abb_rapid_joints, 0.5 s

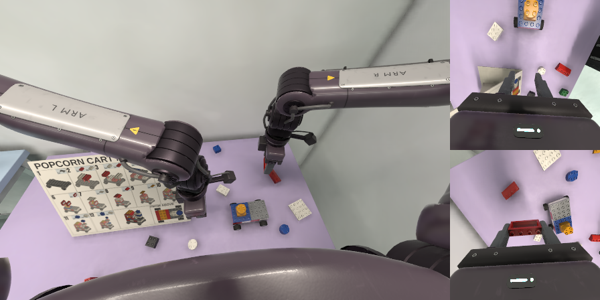R joints 116 45 -120 118 -72 11 84, 420 -190 182, 0 0 -100, -97 25 0, 63. L joints 111 21 -109 131 -69 7 -70, 299 46 172, 0 0 -100, -100 -2 0, 42. Torso joints 718. Base. Camera 129 -9 661, 60 -7 -80, -12 -99 0
T_ROB_R: MoveAbsJ [116.3,45.3,-120.0,118.3,-72.1,10.7,84.5], vmax, fine, tool0;
T_ROB_R: g_MoveTo 62.9;
T_ROB_L: MoveAbsJ [110.9,20.5,-108.7,131.3,-68.9,7.4,-70.0], vmax, fine, tool0;
T_ROB_L: g_MoveTo 42.4;
Set_torso [718.4];
Set_base [0.0,0.0,0.0];

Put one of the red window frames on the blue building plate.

T_ROB_R: MoveAbsJ [116.7,45.9,-119.8,119.7,-72.3,10.4,85.1], vmax, fine, tool0;
T_ROB_R: g_MoveTo 49.9;
T_ROB_L: MoveAbsJ [111.1,20.4,-108.2,132.4,-69.0,7.1,-68.8], vmax, fine, tool0;
Set_base [-24.8,-4.1,2.5];
